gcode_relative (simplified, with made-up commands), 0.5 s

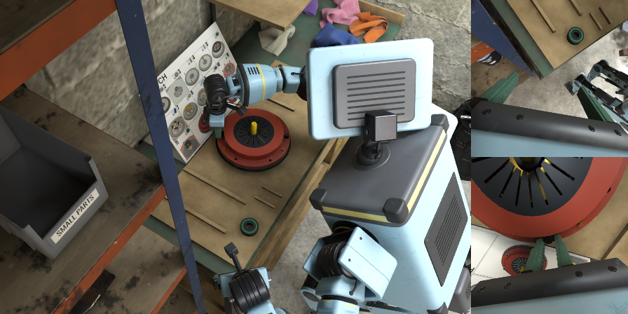R 641 -13 72, 0 0 -100, -53 85 0, 21. L 289 398 154, 33 -35 -88, -72 -70 0, 110. Base. Camera 89 724 1237, 31 -48 -82, -84 -55 0

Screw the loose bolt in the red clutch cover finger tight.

T1 G91 G1 X-2.0 Y2.1 Z0.8 A0.3 B0.1 C25.6 S20.6
